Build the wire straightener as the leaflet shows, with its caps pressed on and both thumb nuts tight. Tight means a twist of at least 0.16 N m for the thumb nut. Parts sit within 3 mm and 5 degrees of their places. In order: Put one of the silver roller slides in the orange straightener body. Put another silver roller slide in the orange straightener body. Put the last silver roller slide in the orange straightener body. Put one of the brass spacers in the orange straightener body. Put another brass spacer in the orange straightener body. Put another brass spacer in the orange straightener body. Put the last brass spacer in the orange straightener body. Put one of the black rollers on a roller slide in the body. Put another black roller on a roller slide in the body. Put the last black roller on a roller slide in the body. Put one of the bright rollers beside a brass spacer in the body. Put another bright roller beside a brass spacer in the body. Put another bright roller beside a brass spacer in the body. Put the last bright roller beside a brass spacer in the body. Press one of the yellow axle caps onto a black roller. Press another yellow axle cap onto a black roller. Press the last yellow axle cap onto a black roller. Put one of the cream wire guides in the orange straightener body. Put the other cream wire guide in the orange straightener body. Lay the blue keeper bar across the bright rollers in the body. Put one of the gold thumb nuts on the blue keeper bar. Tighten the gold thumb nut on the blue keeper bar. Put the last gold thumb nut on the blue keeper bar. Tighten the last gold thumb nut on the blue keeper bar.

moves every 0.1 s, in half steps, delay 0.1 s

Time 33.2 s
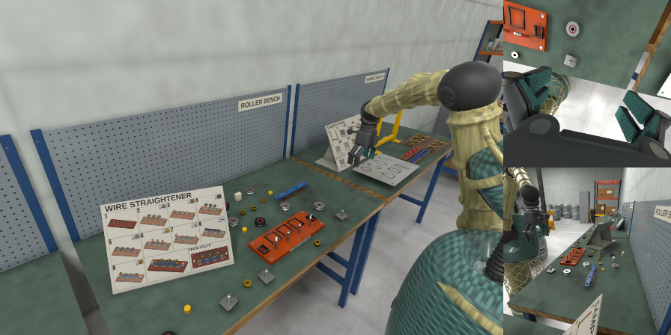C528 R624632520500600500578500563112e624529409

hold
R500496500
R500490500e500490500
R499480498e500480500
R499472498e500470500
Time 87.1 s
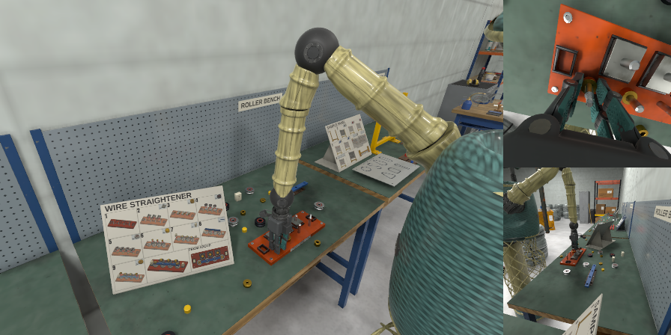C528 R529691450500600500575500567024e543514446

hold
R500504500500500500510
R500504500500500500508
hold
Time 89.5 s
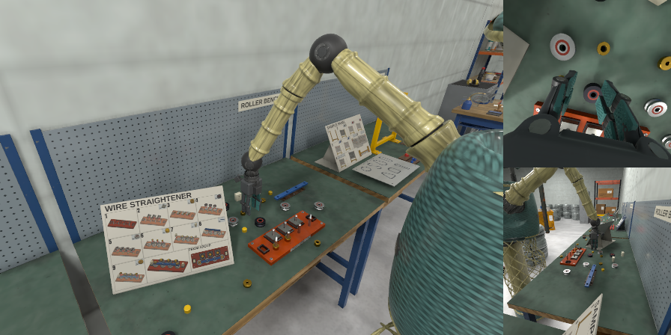C528 R501680499500600499574500567045e560518479

R462522565
R479528536
R492526510
R499514498
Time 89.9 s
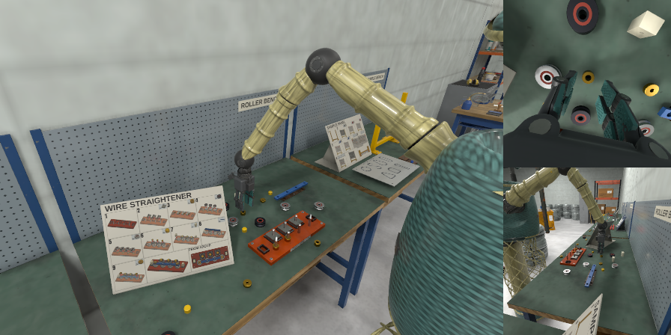C528 R494685511500600499575500567045e560528487

hold
hold
hold
hold
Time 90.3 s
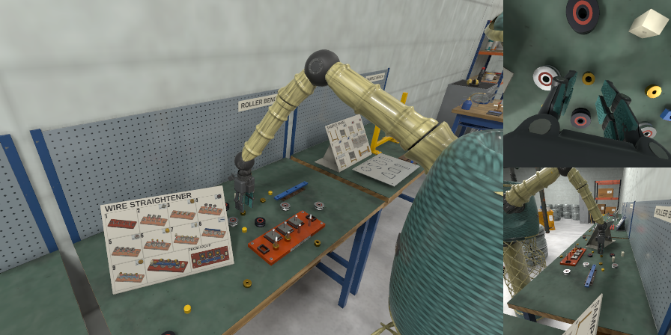C528 R494686510500600500575500567045e559529487

R501516497
R501530497
R501538497
R500536500
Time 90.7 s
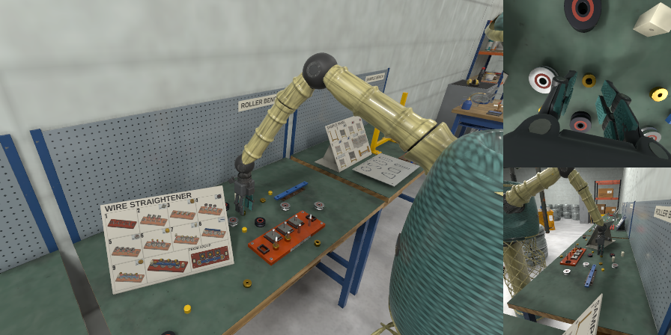C528 R494690510500600500575500567045e557532487

R502528499
R502516499
hold
R499502498
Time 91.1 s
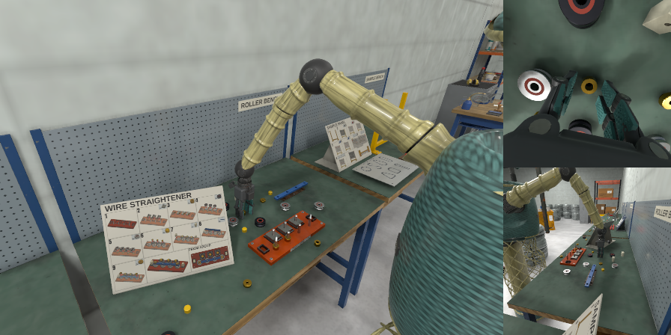C528 R495696510500600500575500567045e555536488

R499500498500500500471
hold
R500498500
hold
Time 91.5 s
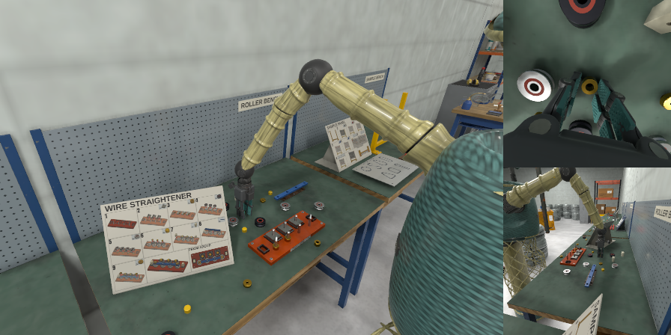C528 R494696510500600500575500567025e555537488

hold
hold
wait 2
R503474498
R508448494
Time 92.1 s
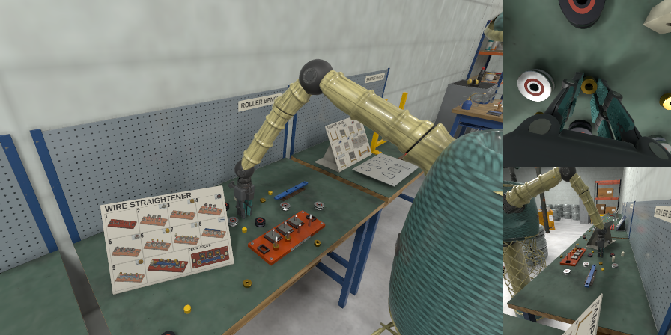C528 R495696510500600500575500567025e555537488

R523428484
R541420475e541422486
R558428465e545420484
R574446456e541426479
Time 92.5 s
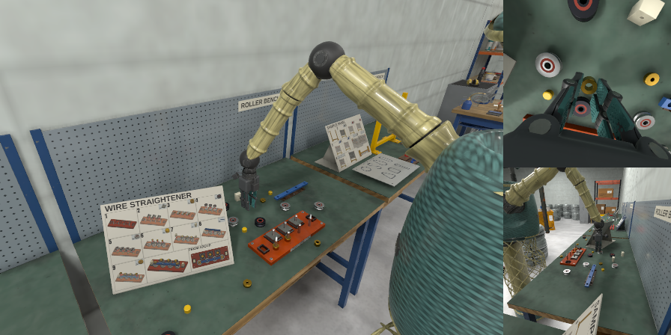C528 R501680506499600500575500567025e561523485

R581464452e535436476
R585476447e529446475
R588486447
R588492447
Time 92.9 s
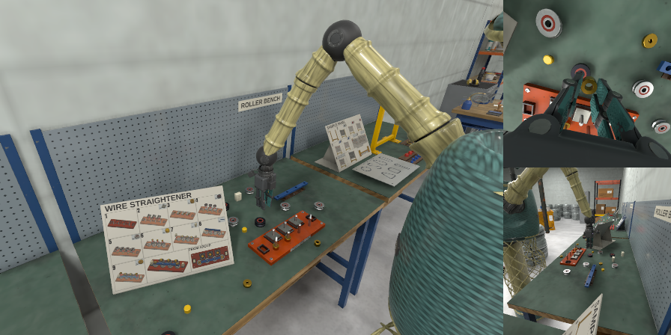C528 R519673495499600500574500567025e569508480

R589496446
R589498446
R588498447
R588500447
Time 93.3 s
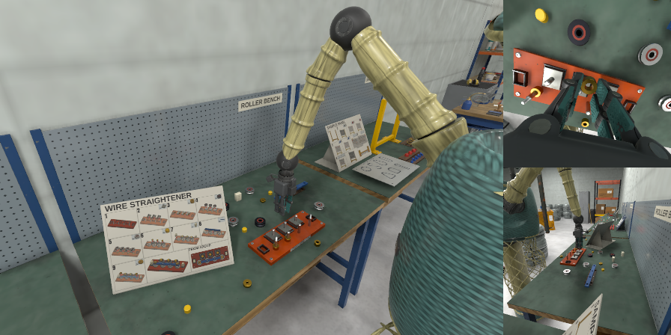C528 R539672484499600500574500567025e572500473

R581506452
R567514459
R541522475
R518524490
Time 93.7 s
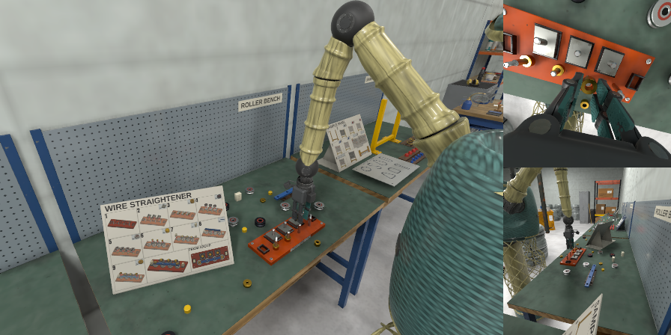C528 R555674474500600500574500567025e571497467

R503514498
R500504500
hold
hold
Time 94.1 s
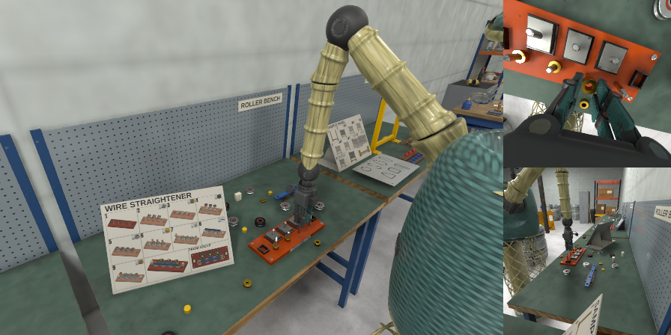C528 R556677474500600500575500567025e568500467

hold
hold
R502506496
R503516493
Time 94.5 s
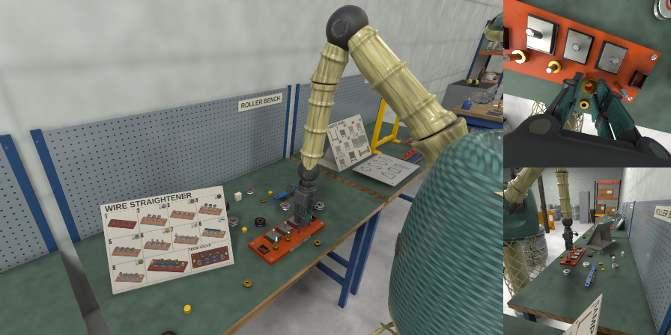C528 R556677474500600500575500567025e568500467

R501526494
R499530498
R500532500
R502534499
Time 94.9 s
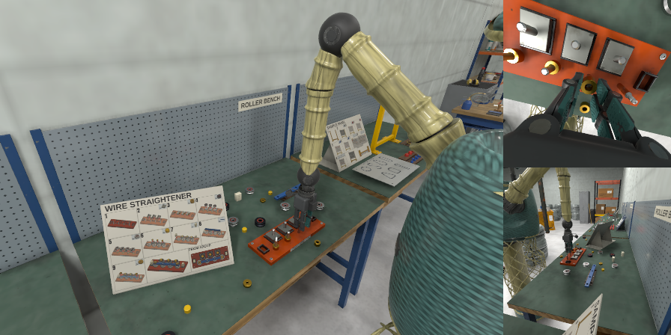C528 R556683473500600500575500567025e563504468

R502534499
R501534497
R501526497
R502516499
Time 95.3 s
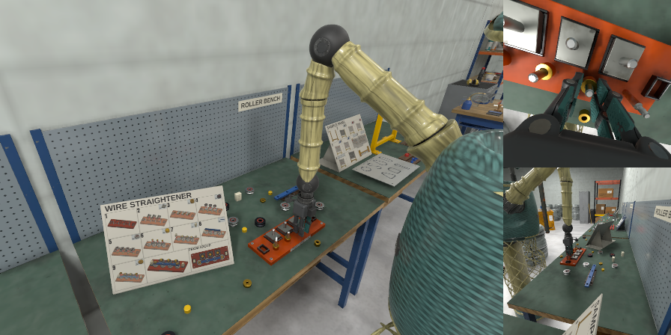C528 R556690473500600500575500567025e558512469

R502508499
hold
hold
hold
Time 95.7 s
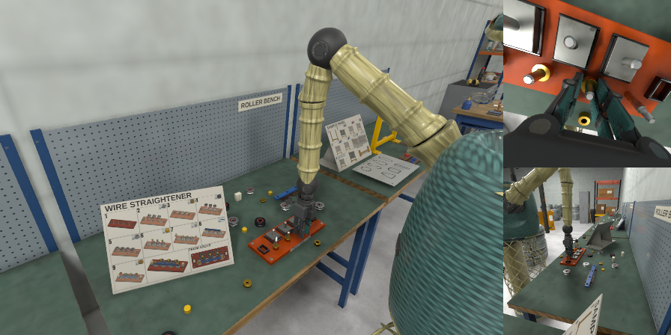C528 R556691473500600500575500567025e556514470

R502502499500500500510
R502502499500500500508
hold
hold
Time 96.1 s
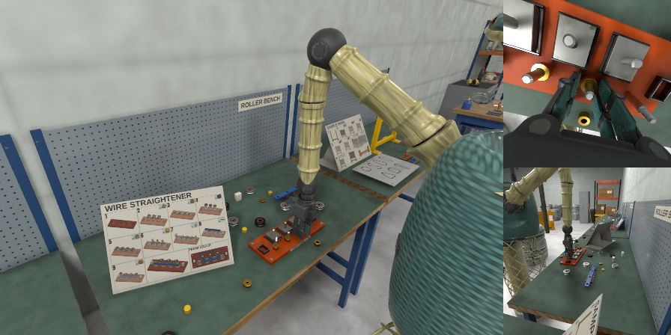C528 R556692473500600500575500567033e556514470

hold
hold
R502474496
R510448490
R534442472
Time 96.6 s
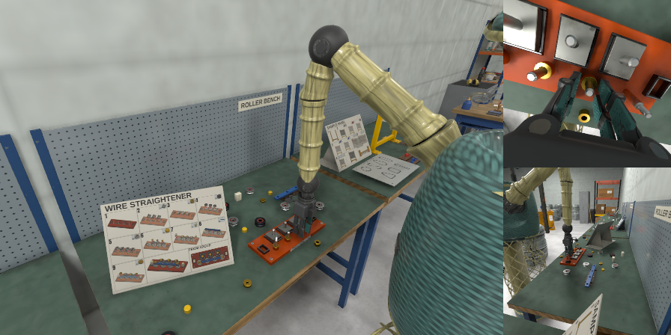C528 R557688473500600500575500567033e557512469

R559456452
R568486446
R562512453500500500512e460518467
R542526469e455534477
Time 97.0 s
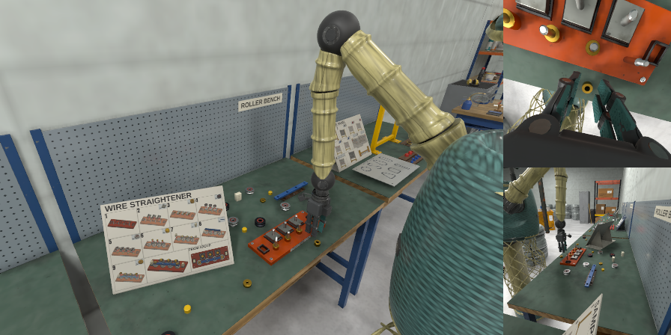C528 R569681463499600500575500567033e560503462

R519526485e468532493
R505516494e485520503
R502506499e495506503
hold
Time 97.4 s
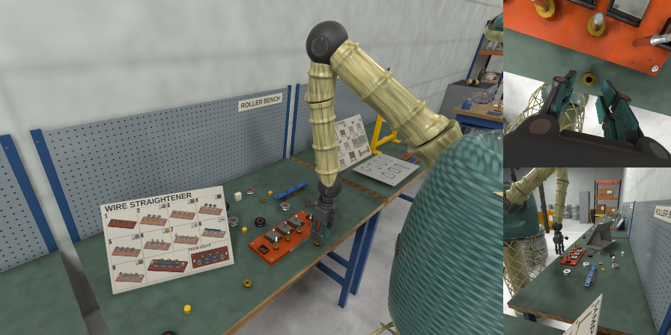C528 R573686460499600500575501567045e553509460

hold
hold
R500514500
R502530499
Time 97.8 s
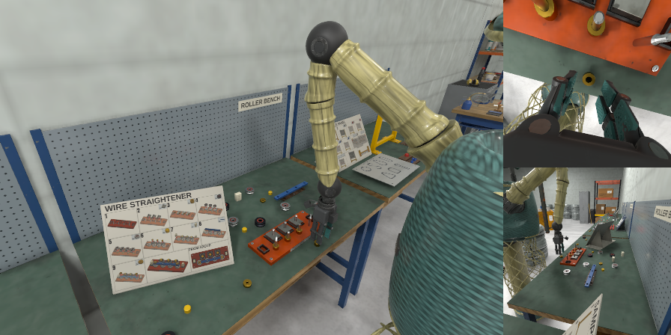C528 R573686460499600500575501567045e553510460

R502538499
R502536499
R502526499
R500516500
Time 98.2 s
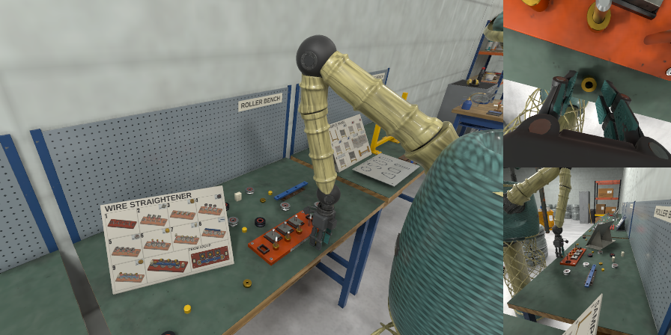C528 R573694460500600500575500567045e547518461

R500508500
hold
hold
R500500500500500500471
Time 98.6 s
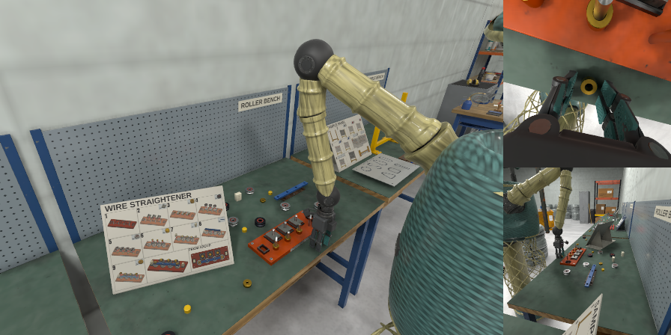C528 R573696460500600500575500567045e546521462

hold
hold
hold
hold
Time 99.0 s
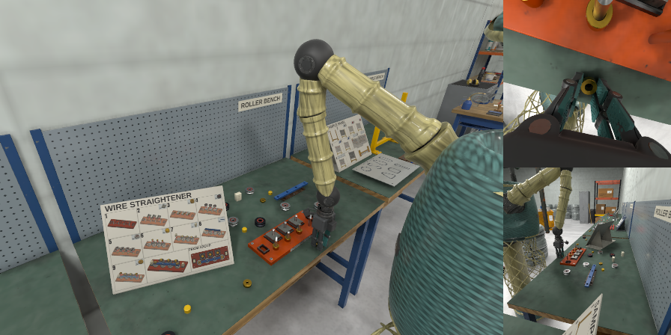C528 R573696460500600500575500567025e546521462

hold
R500476500
R500452500
R501428504
R499414513
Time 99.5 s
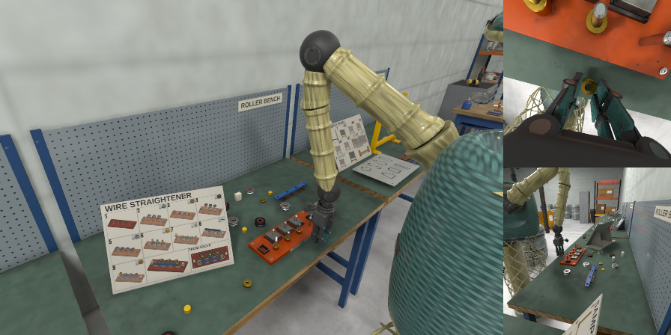C528 R573689460500600500575501567025e549515461

R495410528
R494420545
R490444567
R488470581
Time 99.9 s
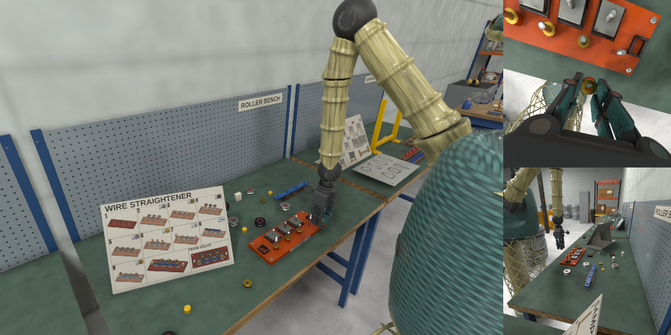C528 R572671468499600500574501567025e571494463

R486496582
R487510570502500499500
R492518542
R496520515
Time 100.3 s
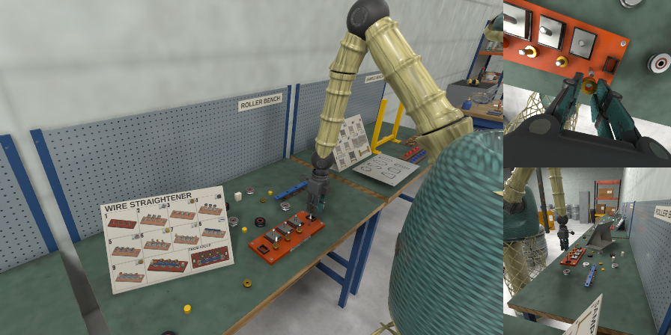C528 R570670484500600499574501567025e584493475

R500512500
hold
R500500500
R500500500
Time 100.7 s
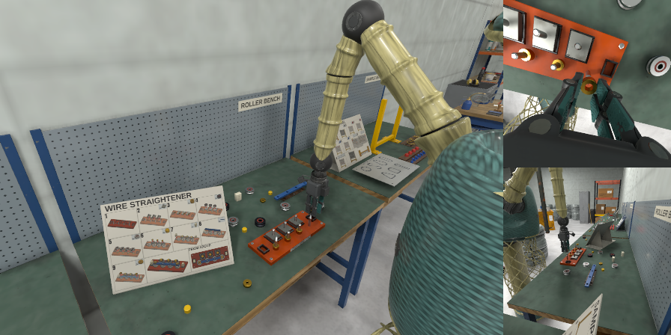C528 R569672485500600500574500567025e582496477

hold
hold
R500514500
R498530501
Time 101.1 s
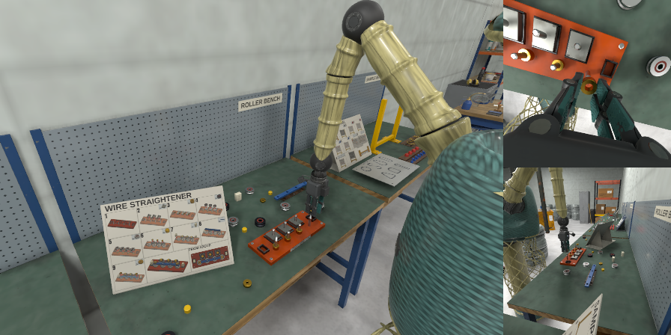C528 R569673485500600500574500567025e582496477

R498538501
R498538501
R502538499
R502538499
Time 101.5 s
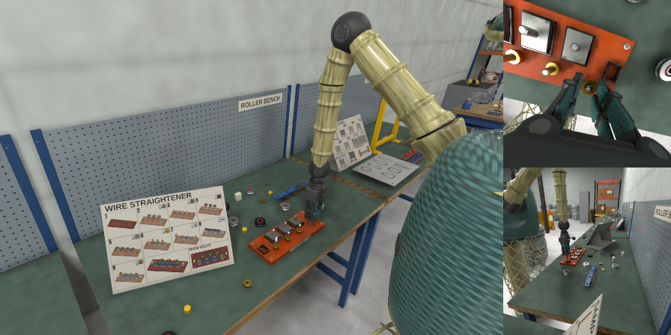C528 R569681485500600500574500567025e575503479

R500540500
R501540502
R501532502
R500520500
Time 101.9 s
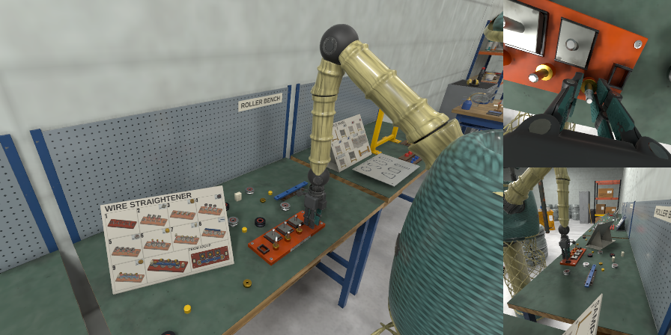C528 R569690485500600500574500567025e568511481

R500510500
hold
hold
R500502500500500500510
R500502500500500500508
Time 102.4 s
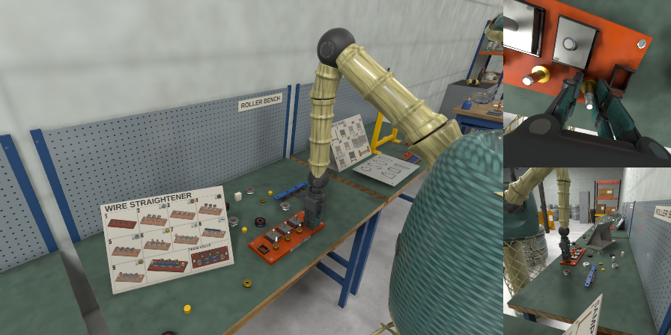C528 R569691485500600500575500567024e566514482

hold
hold
hold
hold
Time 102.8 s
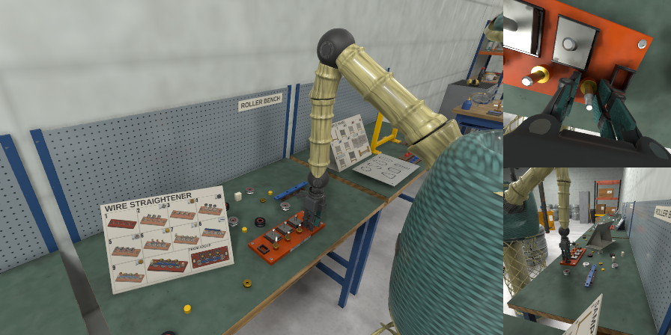C528 R569692485500600500575500567033e566514482

R500476500
R500450500
R502426499
R494414499
